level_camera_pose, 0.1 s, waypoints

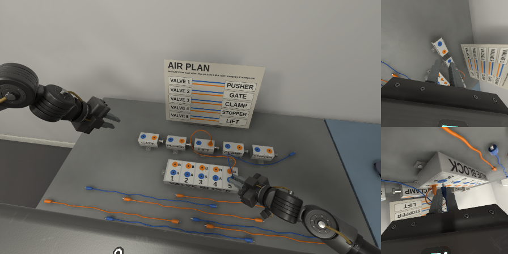R 172 678 240, -55 58 60, -74 0 -67, 11. L -283 503 390, 34 86 37, 68 -50 54, 22. Base. Camera 751, 0 81 59, 100 0 0
R543669310445558560426500433011 L429626347534586537568450554022 B500500500

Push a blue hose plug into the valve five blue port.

R543672310446559560426500433000 L429626348
